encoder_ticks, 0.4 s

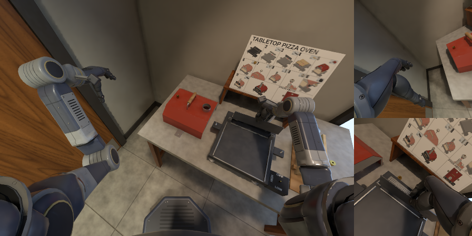R joints 69 46 -61 83 37 -73 18, 526 -423 188, -5 14 -99, 93 -36 -10, 0, tips 13 40 124, 19 53 125, 4 52 125, -12 50 122, -28 50 110. L joints 16 43 8 103 20 -102 -21, 550 294 376, 20 -4 -98, -96 17 -21, 96, tips 15 12 123, 21 -106 124, 4 -106 125, -13 -107 122, -28 -104 102. Torso joints 650. Base. Head 0 53. Camera 108 -1 762, 59 0 -80, 0 -100 0
2838,2566,1352,2990,2471,1220,2253,0,13,40,124,19,53,125,4,52,125,-12,50,122,-28,50,110,2227,2538,2134,3220,2272,889,1806,96,15,12,123,21,-106,124,4,-106,125,-13,-107,122,-28,-104,102,650,0,0,2048,2049,2655

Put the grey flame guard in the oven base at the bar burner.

2832,2562,1349,2978,2479,1233,2230,0,15,67,111,20,34,116,5,47,122,-11,44,119,-28,50,110,2227,2538,2135,3221,2273,888,1806,96,15,12,123,21,-106,124,4,-106,125,-13,-107,122,-28,-104,102,650,0,0,2048,2050,2655
